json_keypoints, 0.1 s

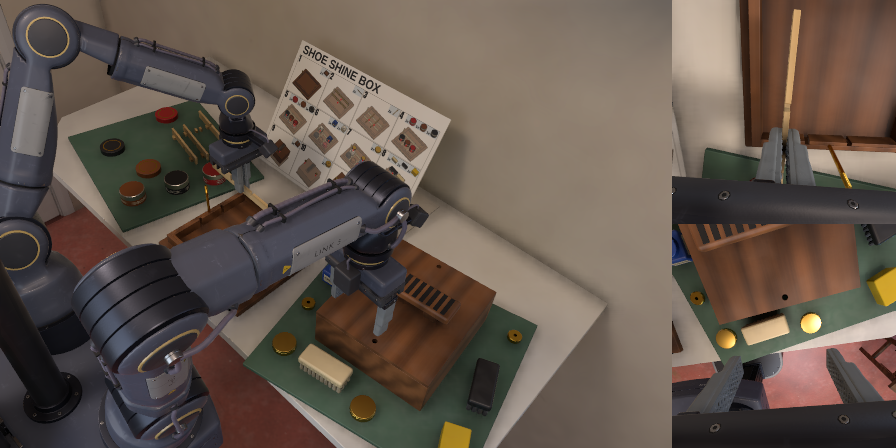R 332 -333 1124, 0 0 -100, -10 -100 0, 80. L 481 101 1001, 1 0 -100, -100 8 -1, 4. Base. Camera -108 -627 1825, 55 44 -71, 66 -75 5
{"right": {"points": [332.5, -333.3, 1244.0, 337.2, -283.3, 1124.1, 327.4, -382.8, 1123.9]}, "left": {"points": [480.5, 100.2, 1121.3, 469.3, 101.6, 1001.2, 493.2, 99.7, 1001.3]}, "base": [0.0, 0.0, 0.000]}

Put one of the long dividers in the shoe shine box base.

{"right": {"points": [332.6, -333.6, 1243.9, 337.3, -283.6, 1124.0, 327.5, -383.1, 1123.7]}, "left": {"points": [464.3, 60.4, 1115.6, 454.8, 61.5, 995.6, 475.1, 60.4, 995.7]}, "base": [0.0, -0.1, 0.000]}
